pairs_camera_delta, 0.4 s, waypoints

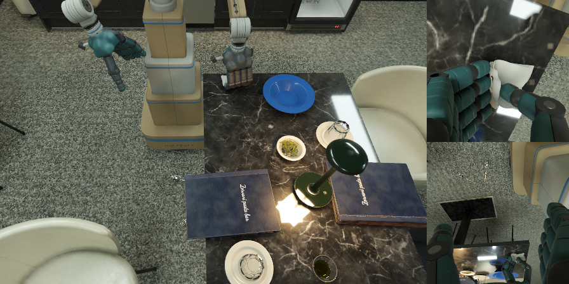R -356 -304 1046, 35 52 78, 11 -85 51, 156, tips 0 -96 181, 43 93 184, 14 93 184, -14 93 184, -43 93 184. L 96 -291 1184, -1 53 85, -33 -80 50, 14, tips 0 17 175, 43 -23 181, 14 -23 181, -14 -23 181, -43 -23 181. Camera 1630, 2 -51 -86

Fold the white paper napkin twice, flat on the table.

R: position x=-1 y=-1 z=+0 rotation rx=-0.4 ry=-0.5 rz=+0.3 thumb thumb_x=+0 thumb_y=+0 thumb_z=+0 index index_x=+0 index_y=+0 index_z=+0 middle middle_x=+0 middle_y=+0 middle_z=+0 ring ring_x=+0 ring_y=+0 ring_z=+0 little little_x=+0 little_y=+0 little_z=+0 | L: position x=-2 y=-7 z=+2 rotation rx=-6.0 ry=+1.5 rz=-1.1 grip=-11 thumb thumb_x=+0 thumb_y=-5 thumb_z=+1 index index_x=+0 index_y=+6 index_z=+0 middle middle_x=+0 middle_y=+6 middle_z=+0 ring ring_x=+0 ring_y=+6 ring_z=+0 little little_x=+0 little_y=+6 little_z=+0
